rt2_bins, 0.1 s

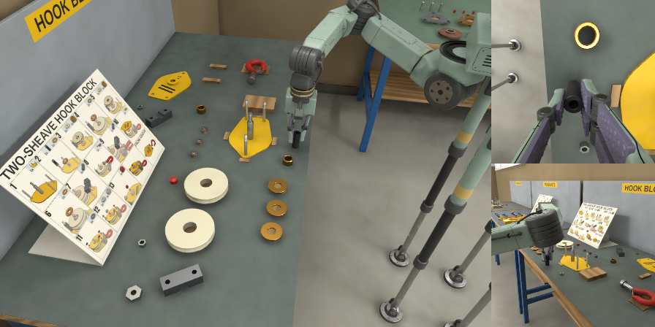R 605 213 894, 0 0 -100, 97 23 0, 19. Base. Camera 389 1082 1603, 30 -67 -68, -92 -40 0

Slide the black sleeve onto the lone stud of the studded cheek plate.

0 138 135 137 128 128 128 237 128 128 128
